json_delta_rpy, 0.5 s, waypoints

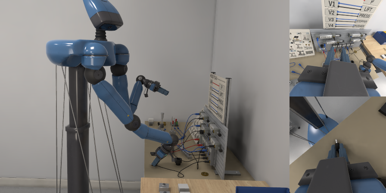R 361 144 20, -52 17 -84, 30 95 0, 14. L 377 467 447, 92 -13 -37, -14 -99 0, 24. Base. Camera 651 -1666 785, -20 97 -17, 98 21 3

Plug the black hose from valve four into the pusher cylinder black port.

{"right": {"position": {"x": 24.4, "y": 1.2, "z": 137.4}, "rotation": {"roll": 0.5, "pitch": 1.4, "yaw": -31.3}, "grip": 0.00}, "left": {"position": {"x": -0.3, "y": 0.2, "z": 0.0}}, "base": {"forward": 0.1, "left": -0.1, "turn_left": 0.0}}
